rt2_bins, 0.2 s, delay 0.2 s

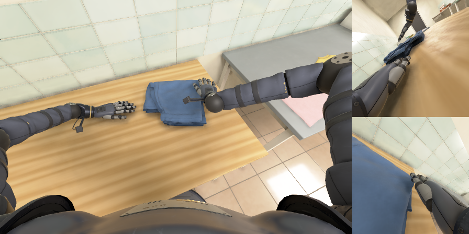R 596 -132 847, 26 0 -97, 96 -4 26, 29, tips 56 104 74, 26 143 97, 5 153 102, -18 145 98, -40 124 85. L 525 293 758, 9 -40 -91, -31 86 -41, 30, tips 55 -104 75, 27 -143 97, 4 -154 102, -18 -145 97, -40 -122 85. Base. Head 0 57. Camera 120 -1 1418, 54 0 -84, 0 -100 0

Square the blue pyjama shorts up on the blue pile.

0 129 148 119 128 121 123 178 128 128 128 128 128 128 128 128 128 128 128 128 128 128 128 128 128 128 128 128 128 177 128 128 128 128 128 128 128 128 128 128 128 128 128 128 128 128 128 128 128 128
